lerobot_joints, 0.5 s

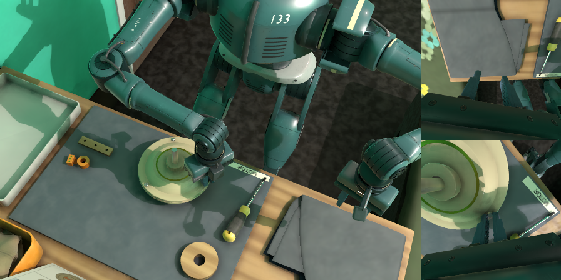R joints 78 11 -86 92 -101 93 25, 415 25 72, -2 0 -100, -83 56 1, 10. L joints 104 75 -95 110 -83 97 -159, 401 363 191, 0 0 -100, -26 -97 0, 40. Torso joints 331. Base. Camera 938 228 1104, -51 -20 -83, -42 91 4
{"right_j1.pos": 78.0, "right_j2.pos": 10.7, "right_j3.pos": -86.1, "right_j4.pos": 92.2, "right_j5.pos": -100.8, "right_j6.pos": 92.5, "right_j7.pos": 25.2, "right_grip.pos": 9, "left_j1.pos": 104.1, "left_j2.pos": 74.5, "left_j3.pos": -94.5, "left_j4.pos": 110.3, "left_j5.pos": -83.1, "left_j6.pos": 97.2, "left_j7.pos": -158.8, "left_grip.pos": 37, "t1.pos": 330.8, "forward.pos": 0.0, "left.pos": 0.0, "turn_left.pos": 0.0}

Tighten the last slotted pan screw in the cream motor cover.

{"right_j1.pos": 78.9, "right_j2.pos": 10.6, "right_j3.pos": -87.1, "right_j4.pos": 92.4, "right_j5.pos": -100.1, "right_j6.pos": 91.9, "right_j7.pos": 9.9, "right_grip.pos": 23, "left_j1.pos": 104.1, "left_j2.pos": 74.5, "left_j3.pos": -94.5, "left_j4.pos": 110.3, "left_j5.pos": -83.1, "left_j6.pos": 97.2, "left_j7.pos": -158.8, "left_grip.pos": 37, "t1.pos": 330.7, "forward.pos": 0.0, "left.pos": 0.0, "turn_left.pos": 0.0}
